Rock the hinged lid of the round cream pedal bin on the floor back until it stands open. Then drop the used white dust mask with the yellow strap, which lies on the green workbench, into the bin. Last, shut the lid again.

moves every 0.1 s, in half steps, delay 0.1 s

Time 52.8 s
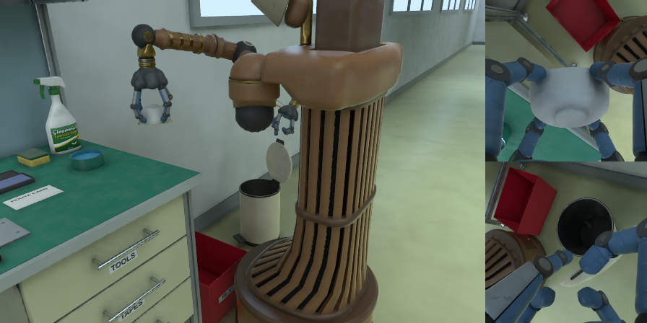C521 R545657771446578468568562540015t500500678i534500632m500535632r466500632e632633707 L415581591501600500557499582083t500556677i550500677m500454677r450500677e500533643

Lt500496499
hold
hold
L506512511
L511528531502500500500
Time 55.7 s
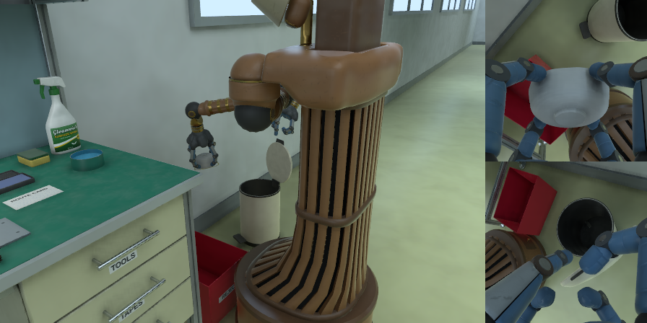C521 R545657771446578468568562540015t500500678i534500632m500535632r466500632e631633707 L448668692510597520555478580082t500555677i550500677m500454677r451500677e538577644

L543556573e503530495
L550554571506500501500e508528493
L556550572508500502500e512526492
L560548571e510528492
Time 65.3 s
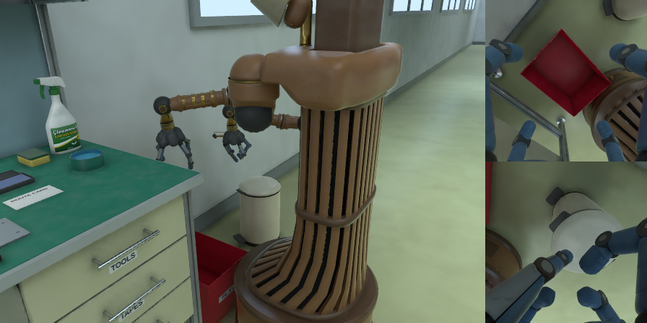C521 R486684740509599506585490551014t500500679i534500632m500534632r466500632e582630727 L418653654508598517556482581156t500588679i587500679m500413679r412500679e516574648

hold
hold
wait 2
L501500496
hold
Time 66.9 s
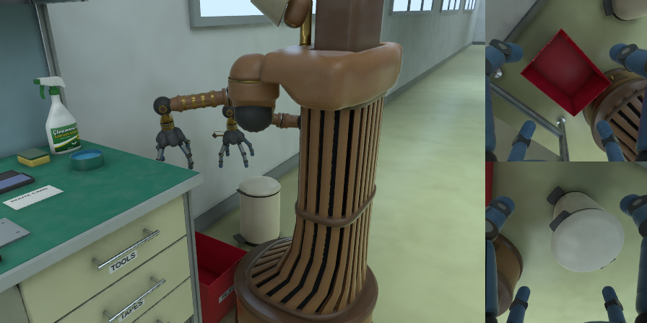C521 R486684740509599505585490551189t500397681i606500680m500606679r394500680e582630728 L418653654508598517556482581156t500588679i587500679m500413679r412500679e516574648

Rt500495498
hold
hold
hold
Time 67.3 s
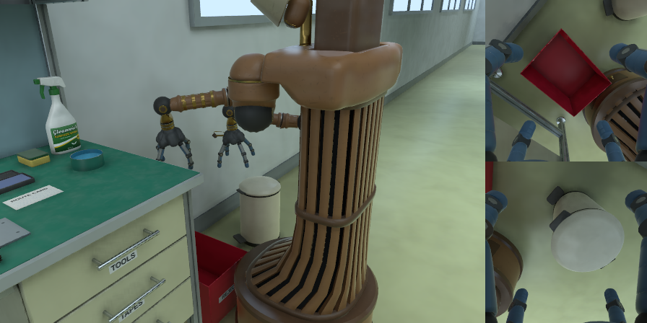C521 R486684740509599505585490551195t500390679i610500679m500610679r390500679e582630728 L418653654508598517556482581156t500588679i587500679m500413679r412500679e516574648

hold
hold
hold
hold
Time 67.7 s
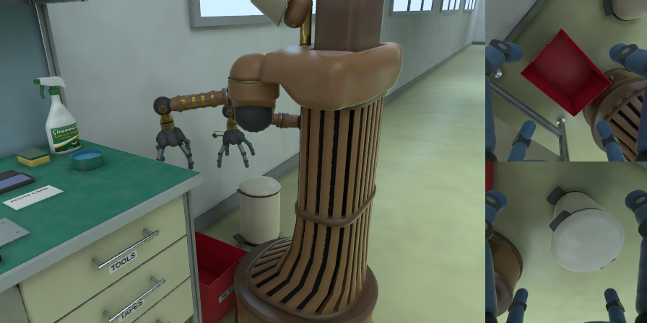C521 R486684740509599505585490551195t500390679i610500679m500610679r390500679e582630728 L418653654508598517556482581156t500588679i587500679m500413679r412500679e516574648

hold
hold
hold
hold
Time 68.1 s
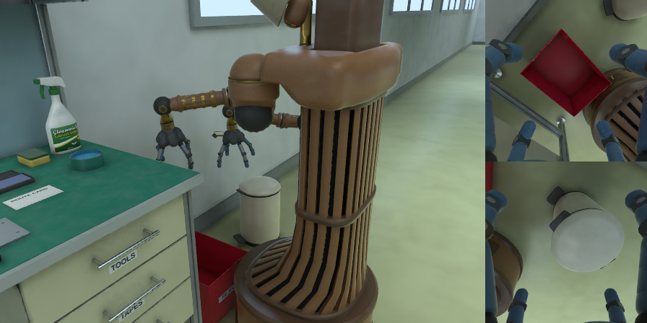C521 R486684740509599505585490551195t500390679i610500679m500610679r390500679e582630728 L418653654508598517556482581156t500588679i587500679m500413679r412500679e516574648

done
